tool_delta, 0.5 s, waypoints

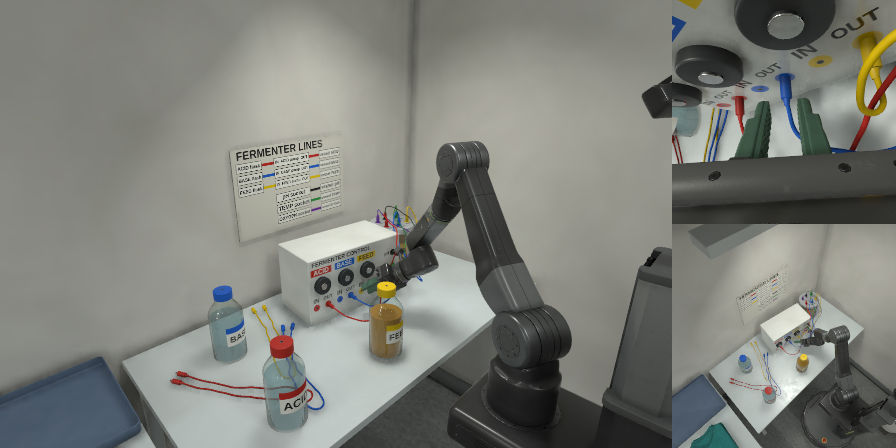R 90 672 1227, -78 57 28, 63 64 45, 23. Base. Camera 1537, -1 33 94, 100 3 0

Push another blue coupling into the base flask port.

R505489490498492503503 B500500500
